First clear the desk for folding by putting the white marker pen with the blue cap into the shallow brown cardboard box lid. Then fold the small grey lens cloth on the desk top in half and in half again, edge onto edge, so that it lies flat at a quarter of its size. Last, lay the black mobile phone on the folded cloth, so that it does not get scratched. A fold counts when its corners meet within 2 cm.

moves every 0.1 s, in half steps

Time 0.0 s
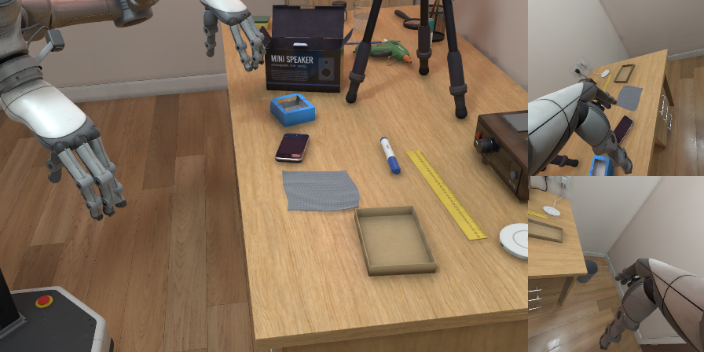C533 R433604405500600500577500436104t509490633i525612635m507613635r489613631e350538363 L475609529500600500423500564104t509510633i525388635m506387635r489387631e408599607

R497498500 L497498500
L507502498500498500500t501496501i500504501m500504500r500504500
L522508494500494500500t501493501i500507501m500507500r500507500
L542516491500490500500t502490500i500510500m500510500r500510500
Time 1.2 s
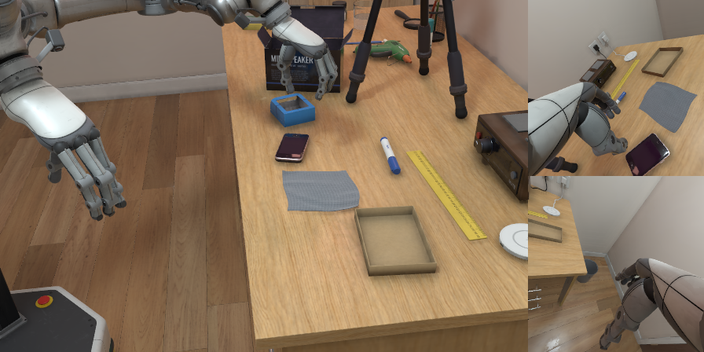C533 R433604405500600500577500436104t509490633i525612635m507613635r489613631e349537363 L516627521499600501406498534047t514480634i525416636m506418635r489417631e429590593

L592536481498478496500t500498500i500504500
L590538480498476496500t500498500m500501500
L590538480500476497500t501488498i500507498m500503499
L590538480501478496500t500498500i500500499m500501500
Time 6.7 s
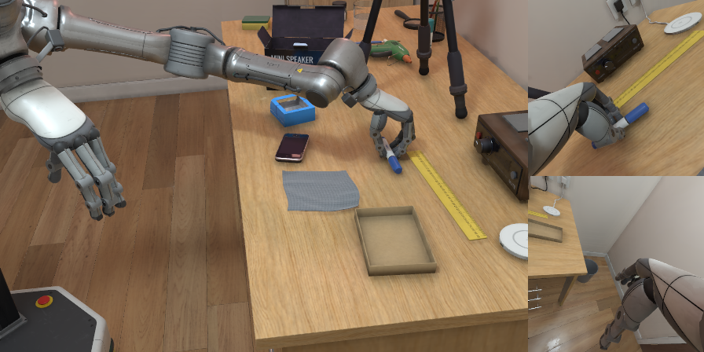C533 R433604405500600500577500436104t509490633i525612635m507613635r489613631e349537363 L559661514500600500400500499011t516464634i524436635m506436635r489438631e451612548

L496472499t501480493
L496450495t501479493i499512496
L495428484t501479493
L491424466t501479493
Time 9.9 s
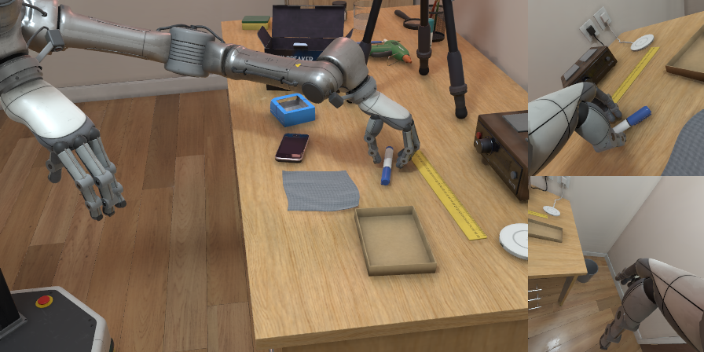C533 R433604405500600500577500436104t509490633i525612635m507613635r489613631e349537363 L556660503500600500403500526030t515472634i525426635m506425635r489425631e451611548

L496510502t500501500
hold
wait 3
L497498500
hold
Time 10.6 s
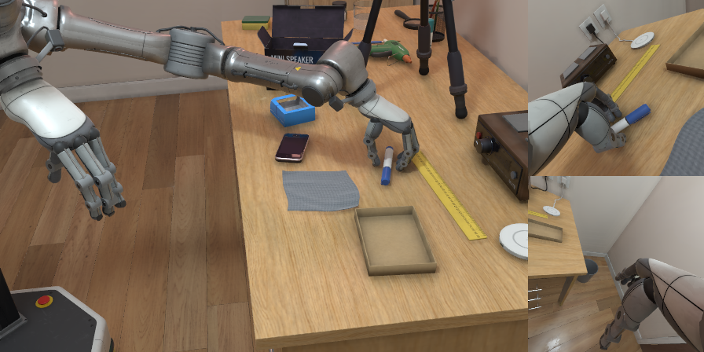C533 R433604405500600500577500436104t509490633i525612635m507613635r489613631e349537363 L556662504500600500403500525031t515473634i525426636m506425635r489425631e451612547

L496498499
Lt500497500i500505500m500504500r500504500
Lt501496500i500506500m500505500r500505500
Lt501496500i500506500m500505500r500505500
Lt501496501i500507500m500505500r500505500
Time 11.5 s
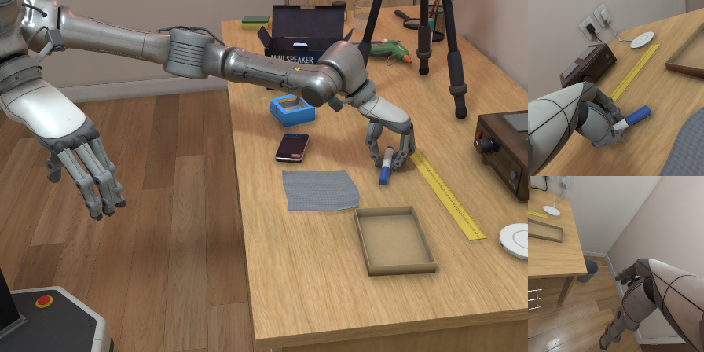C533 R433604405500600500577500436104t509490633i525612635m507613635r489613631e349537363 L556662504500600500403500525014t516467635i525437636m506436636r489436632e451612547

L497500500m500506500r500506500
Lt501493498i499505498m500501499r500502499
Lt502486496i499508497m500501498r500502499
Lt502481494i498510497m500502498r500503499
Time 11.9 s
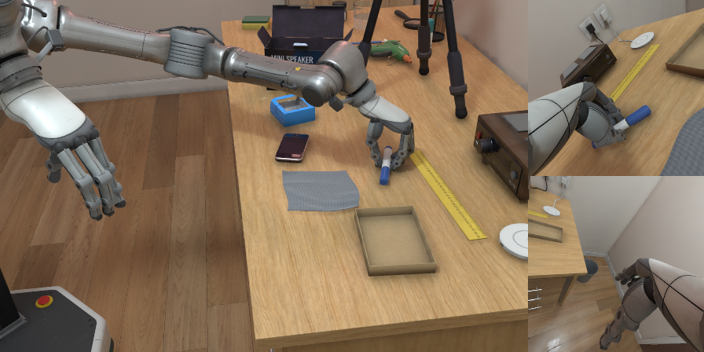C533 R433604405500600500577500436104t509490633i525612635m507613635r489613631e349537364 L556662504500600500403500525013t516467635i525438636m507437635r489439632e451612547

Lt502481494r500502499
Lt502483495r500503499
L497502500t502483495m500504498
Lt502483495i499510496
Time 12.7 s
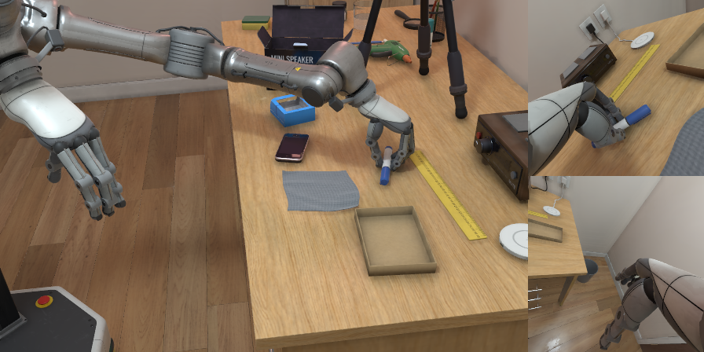C533 R433604405500600500577500436104t509490633i525612635m507613635r489613631e349537364 L556662504500600500403500525012t516466635i526438636m507438635r489439632e451612547

L496478499t501483495
L497456498t501483495
L496436492t501483495
L492432477t501483495
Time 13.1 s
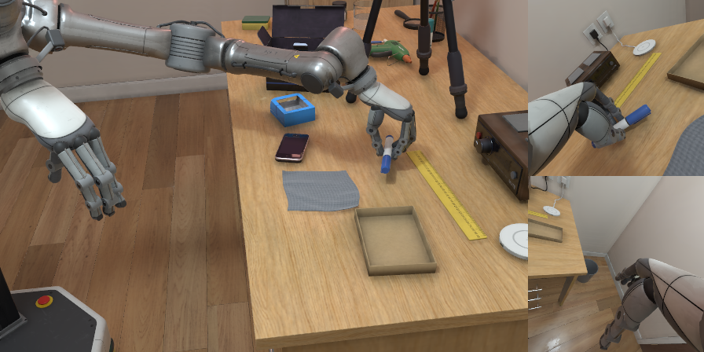C533 R433604405500600500577500436104t509490633i525612635m507613635r489613631e349537363 L556652502500600500403500525012t516466635i526438636m506437635r489439632e452609548

L491438456500496500500t501483495
L487456433500494500500t501483495
L485478416500492500500t501483495
L483494405500492500500t501483495
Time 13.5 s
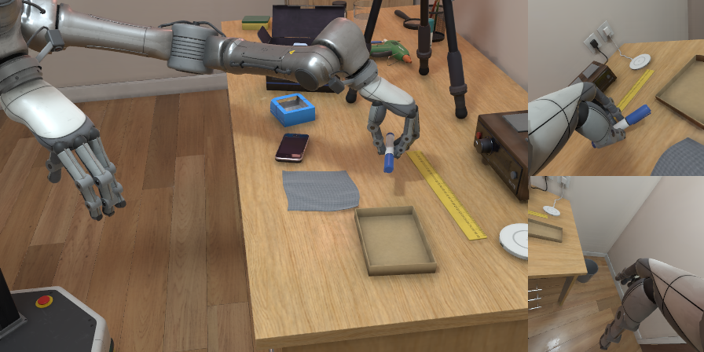C533 R433604405500600500577500436104t509490633i525612635m507613635r489613631e349537363 L554645487500600500402500520012t516466635i526438636m506437635r489439632e454607541

L483500402500490500500t501483495
L483502402501490498500t501483495
L483502402501492498500t501483495
L482502404500492500500t501483495
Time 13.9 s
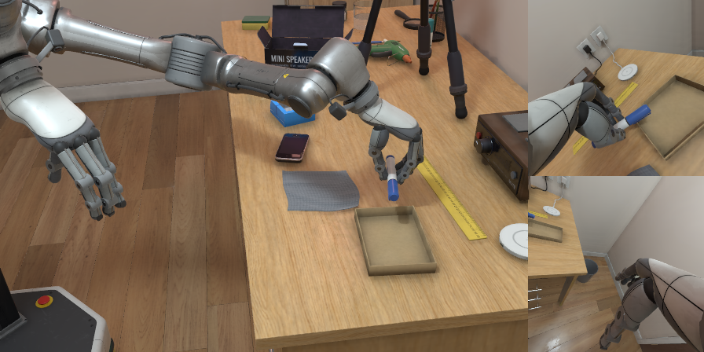C533 R433604405500600500577500436104t509490633i525612635m507613635r489613631e349537364 L551646466500600500401500514012t516466635i526438636m506437635r489439632e455609526

L483502405500492500500t501483495
L483502410500492500500t501483495
L485502419501492498500t501483495r500504498
L487502438501494498500t501483495e495486436
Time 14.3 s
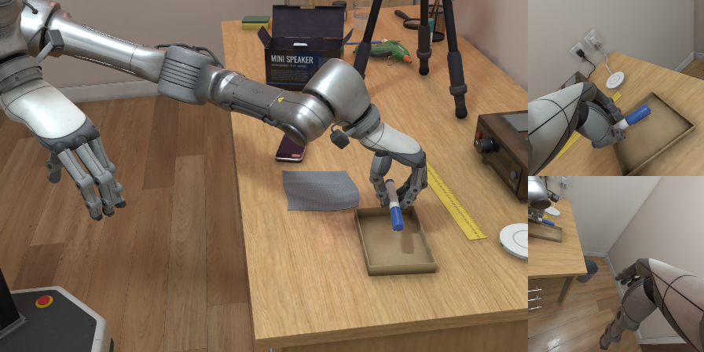C533 R433604405500600500577500436104t509490633i525612635m507613635r489613631e350537364 L548648447500600501400500508012t516466635i526438636m506437635r488439632e455608508

L489498457t501483495
L494496475498498499500t501483495r500503499
Lt501483495r500502499
Lt501483495
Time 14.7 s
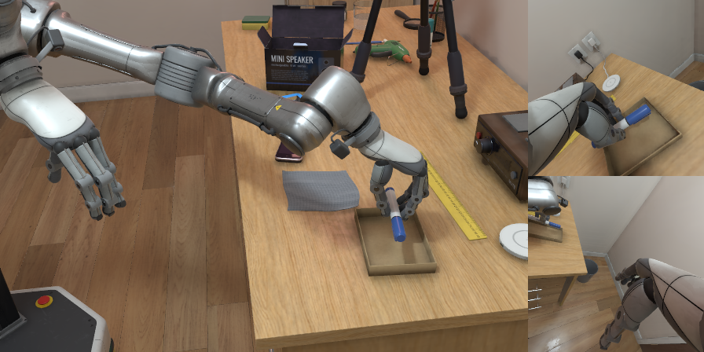C533 R433604405500600500577500436104t509490633i525612635m507613635r489613631e350537364 L548648443500600500400500506012t516466635i526438636m506437635r488439632e454607503

Lt501483495
Lt501483495
L496504499t501483495
L496520499t501483495
L495538496t501483495
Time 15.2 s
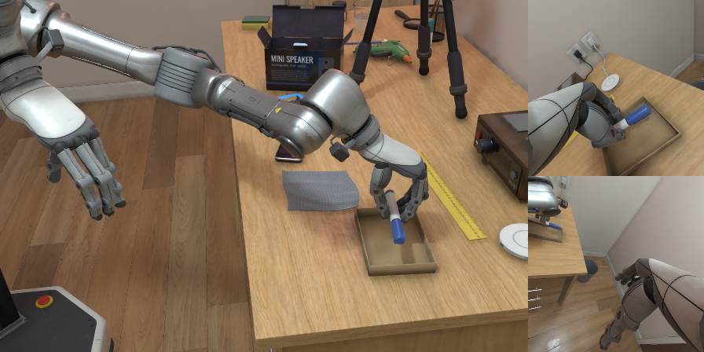C533 R433604405500600500577500436104t509490633i525612635m507613635r489613631e350537364 L547650443500600500400500506012t516466635i526438636m506437635r488438631e454608502

L495550496t501483495
L495548496t500483495
L497538498t500483495
L496522499t500492498i499505498m500501499r500501499
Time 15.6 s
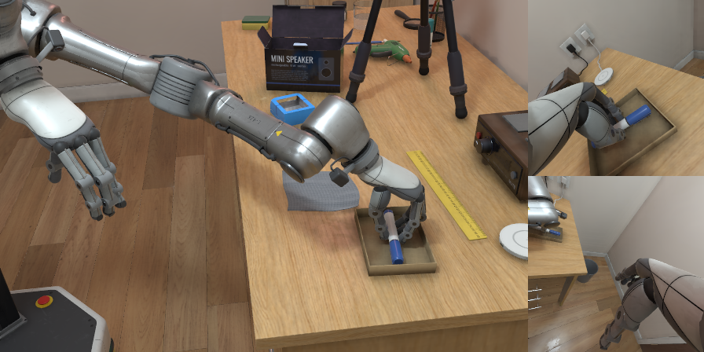C533 R433604405500600500577500436104t509490633i525612635m507613635r489613631e350537364 L548660442500600500400500506012t516466635i526438636m506437635r488438631e452611500

Lt500499500i500501500m500501500r500501500
Lt500501500i500499500m500499500r500499500
Lt500501500
Lt500501500i500499500m500499500r500499500
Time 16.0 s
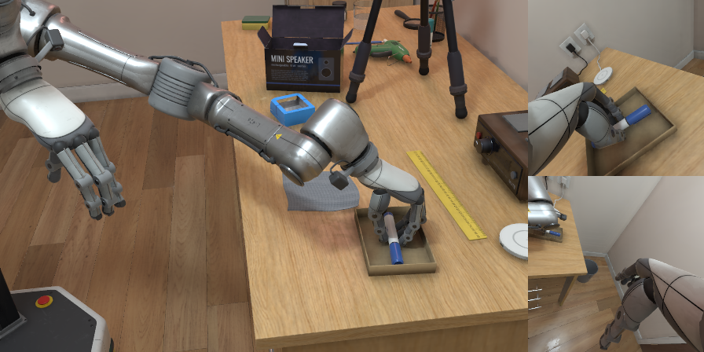C533 R433604405500600500577500436104t509490633i525612635m507613635r489613631e350537364 L547661442500600500400500506015t516467635i526437636m506436635r488437632e452612500

Lt500501500i500499500m500498500r500498500
Lt499505500i500494500m500495500r500495500
Lt499509499i500488499m500492500r500490500
Lt498510499i500486499m500492500r500491500
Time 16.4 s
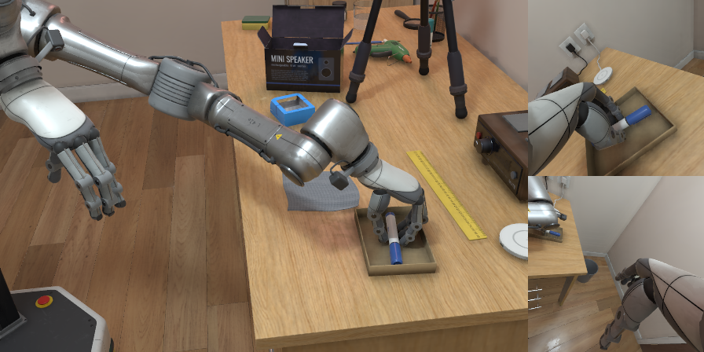C533 R433604405500600500577500436104t509490633i525612635m507613635r489613631e350537364 L547661442500600500400500506021t515469634i526432636m506431635r488432632e452612500

Lt498510500i499488499
Lt499506500i499492499
Lt500500501i499497500
Lt500497501i500502501
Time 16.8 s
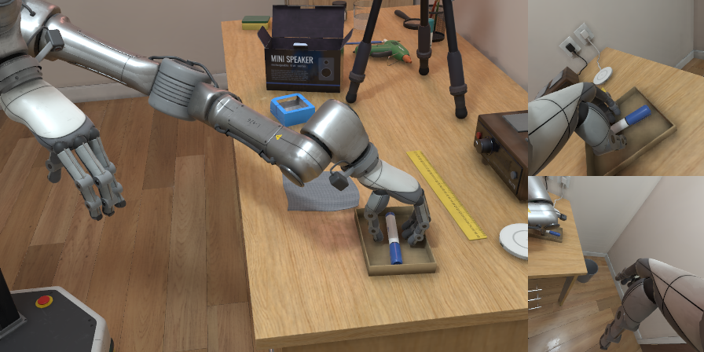C533 R433604405500600500577500436104t509490633i525612635m507613635r489613631e350537364 L547661442500600500400500506037t514477634i525420634m506427635r488426632e452612500

Lt501496500i500502501
Li500503501
L497502500t500498500
Lt500494499i500502499m500501499
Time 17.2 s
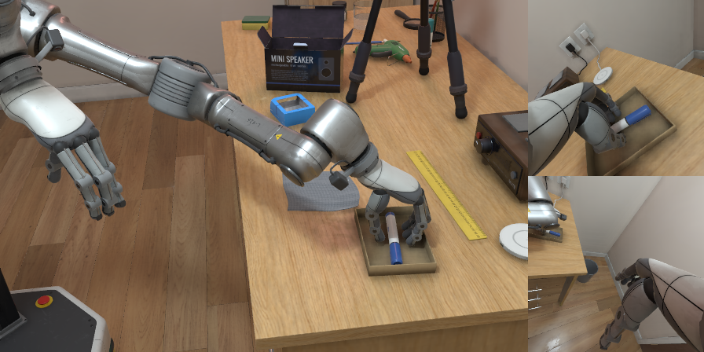C533 R433604405500600500577500436104t509490633i525612635m507613635r489613631e350537364 L547661442500600500400500506032t515473634i525423636m506426635r488426632e452612499

Lt501489498i500505499m500503499
Lt501485497i500507499m500504499
L497494500t501489497i500505499
L494482501t500496499m500501500
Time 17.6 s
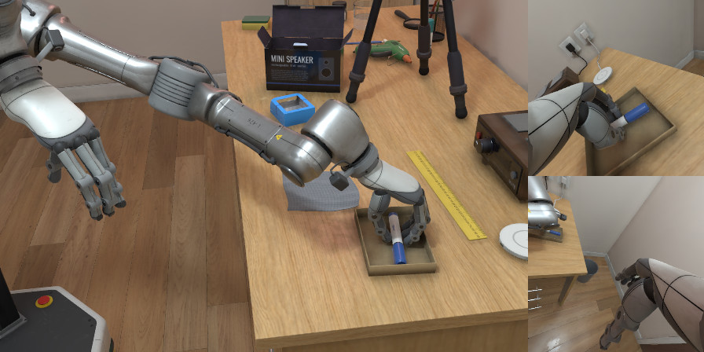C533 R433604405500600500577500436104t509490633i525612635m507613635r489613631e350537364 L548661442500600500400500506016t517461632i525429634m506430634r488426632e452612499

L493462502t498512503i500497501m500496501
L494448505t497515503
L495460504t498512502
Lt499503500
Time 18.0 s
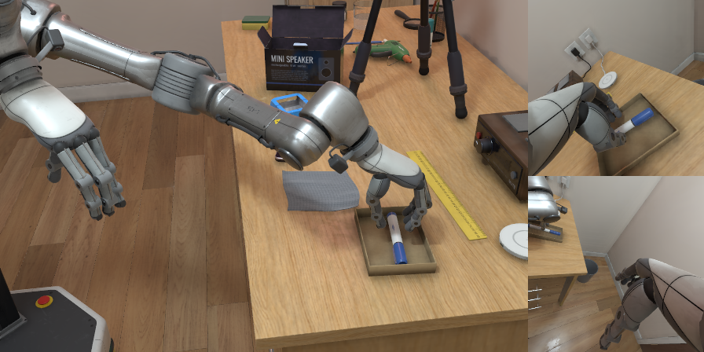C533 R433604405500600500577500436104t509490633i525612635m507613635r489613631e350537364 L547653442500600500400500506031t515474634i525426635m506426635r488426632e453610502

Lt500499500
L497498500
Lt500501501i500497501m500502499
Lt498510502i498487503m500513491r500508496
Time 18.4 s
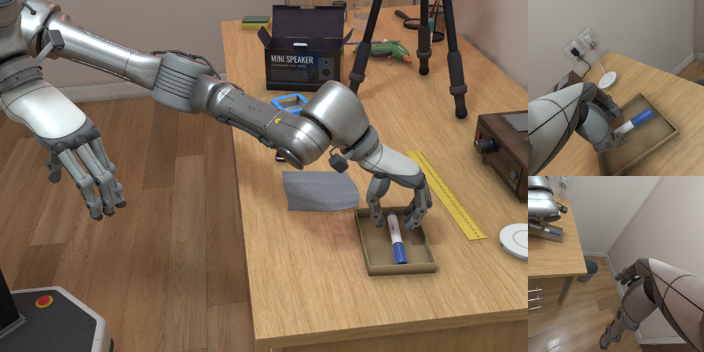C533 R433604405500600500577500436104t509490633i525612635m507613635r489613631e350537364 L547653442500600500400500506031t515473634i525426636m506426635r488426632e453610502

Lt496520502i496473502m499524473r500522480
Lt495530499i495471499m500522457r500530459
Lt496524498i494476496m500513458r500522451
Lt497518496i497487496m501502476r500507465
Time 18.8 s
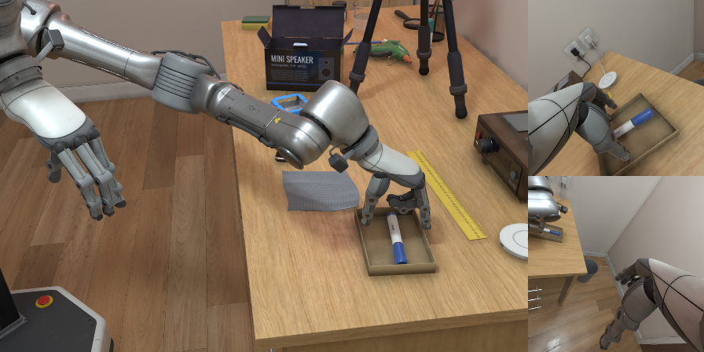C533 R433604405500600500577500436104t509490633i525612635m507613635r489613631e350537364 L547653442500600500400500506062t510502635i519394636m506452592r488457592e453610502

Li497494498m501501489r501500481
Lm501501495r501499492
Lt500499501i498500500
L490494510t501493501i499504501
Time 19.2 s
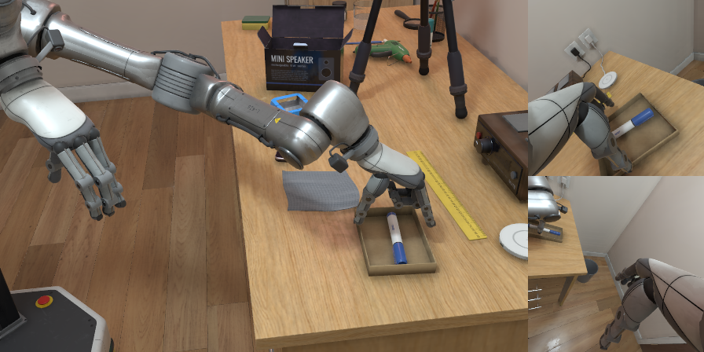C533 R433604405500600500577500436104t509490633i525612635m507613635r489613631e350537364 L547653442500600500400500506073t509510633i516389635m507453580r489457572e453610502

L482490521500498500500t502490501i500508501
L471488538500496500500t502488500i500510500
L462486554500494500500t502490500i500510500
L454486568500494500500t502490500i500509499
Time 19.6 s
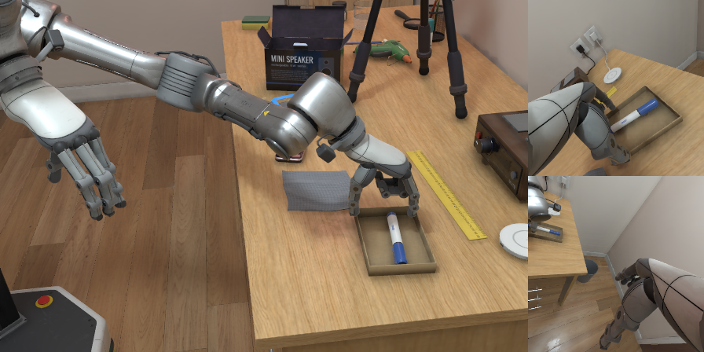C533 R433604405500600500577500436104t509490633i525612635m507613635r489613631e350537364 L542651450501600500400501504053t511496634i516401636m507453580r489457572e453614514

L449486575500494500500t501494500i500510500
L446490579500494503500t501495500i500504500
L445492581500492503500t501496500i500504500e485516586
L446494579t501496500i500503500e483510587
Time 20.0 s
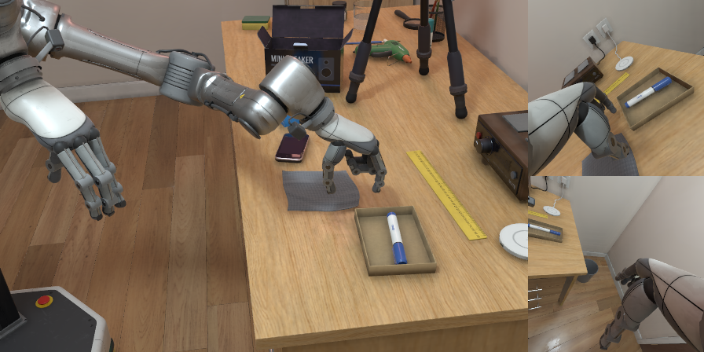C533 R433604405500600500577500436104t509490633i525612635m507613635r489613631e349537364 L531650466501600499400501499042t512489634i516409636m507453580r489457572e450620534

L447496581502494501500t500499500i500503500
L449500575500494503500t500501500i500501500
L456502562500494503500t500499500i500501500
L467502548t500497500i500505500r500500499
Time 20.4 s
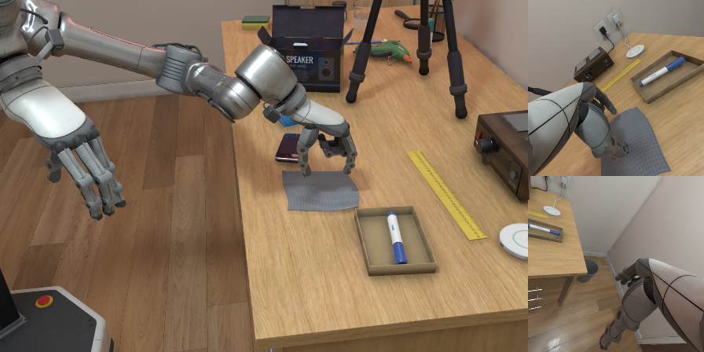C533 R433604405500600500577500436104t509490633i525612635m507613635r489613631e349537364 L521650482501600499400501495039t512488634i516412635m507453580r489457572e445623551

L478500533502496501500t500502500i500501500r500499500
L487498518t500499500r500499500
L494498508r500500501
hold
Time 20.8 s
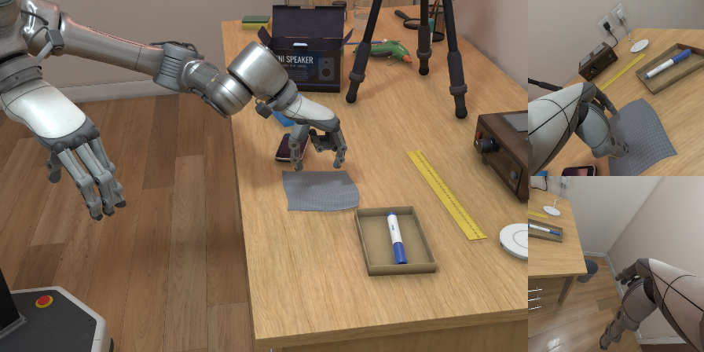C533 R433604405500600500577500436104t509490633i525612635m507613635r489613631e349537364 L518650486501600500400501493038t512487634i516413635m507453580r489456571e443623556

Lr500501500
hold
L497506500
L497518500
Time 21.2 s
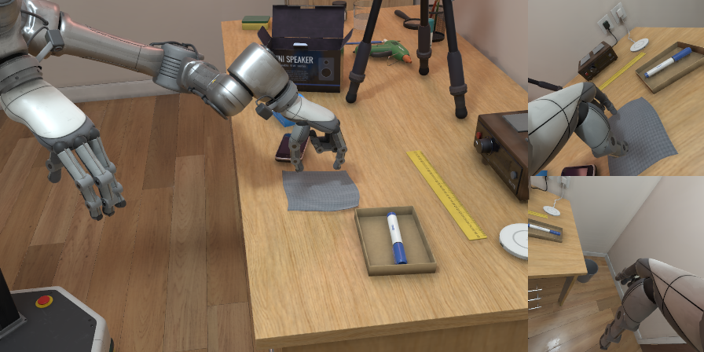C533 R433604405500600500577500436104t509490633i525612635m507613635r489613631e350537364 L518651487501600500400501493037t513486634i516413635m507453580r489457571e442623556

L498532499
L498542499
L496538499500500500500
L496526499
